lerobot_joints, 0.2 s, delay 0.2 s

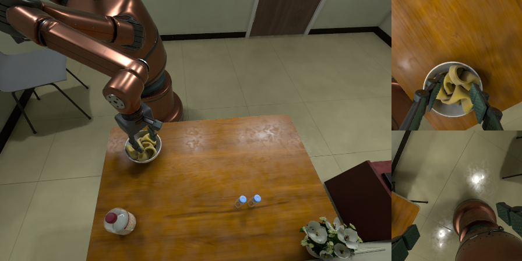R joints 153 39 -91 74 -45 100 -112, 504 80 391, 0 0 -100, 0 -100 0, 138. L joints 140 27 106 121 62 72 157, 439 592 140, 0 -1 -100, 100 -3 0, 55. Torso joints 120. Camera 586 941 739, -43 -33 -84, -63 77 1
{"right_j1.pos": 153.1, "right_j2.pos": 39.2, "right_j3.pos": -90.9, "right_j4.pos": 73.6, "right_j5.pos": -44.7, "right_j6.pos": 100.3, "right_j7.pos": -112.1, "right_grip.pos": 100, "left_j1.pos": 140.4, "left_j2.pos": 27.5, "left_j3.pos": 105.7, "left_j4.pos": 120.6, "left_j5.pos": 62.0, "left_j6.pos": 72.2, "left_j7.pos": 156.5, "left_grip.pos": 40, "t1.pos": 120.1}

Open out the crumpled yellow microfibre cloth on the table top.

{"right_j1.pos": 153.1, "right_j2.pos": 39.1, "right_j3.pos": -90.9, "right_j4.pos": 73.6, "right_j5.pos": -44.7, "right_j6.pos": 100.3, "right_j7.pos": -112.1, "right_grip.pos": 100, "left_j1.pos": 137.5, "left_j2.pos": 29.0, "left_j3.pos": 111.0, "left_j4.pos": 122.1, "left_j5.pos": 67.3, "left_j6.pos": 67.8, "left_j7.pos": 154.1, "left_grip.pos": 40, "t1.pos": 120.1}
